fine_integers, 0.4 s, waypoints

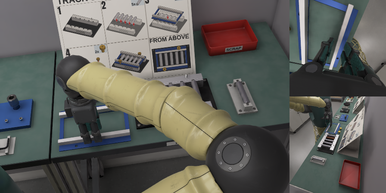R 438 52 891, 0 0 -100, -53 -85 0, 33. Camera 219 -543 1700, 38 55 -74, 77 -63 -7
43754,5212,89073,30166,-8669,-42,3297

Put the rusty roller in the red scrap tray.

47341,4867,94073,29167,-11628,-46,4520
